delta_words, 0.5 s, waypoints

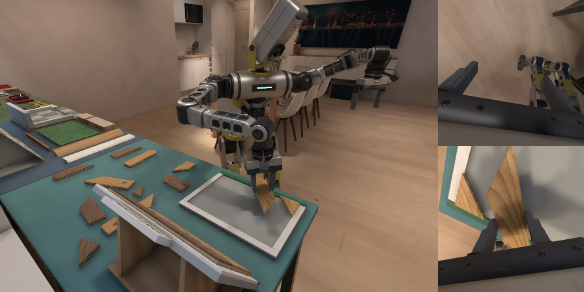R 143 455 619, 9 100 2, -99 9 -11, 49. L 634 280 963, 0 100 0, -98 0 -22, 110. Base. Camera 531, 0 44 90, 100 1 0

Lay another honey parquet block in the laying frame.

R right 38 down 7 near 29 tipnear 1 ccw 2 tipright 1 close 5 L right 0 tipaway 0
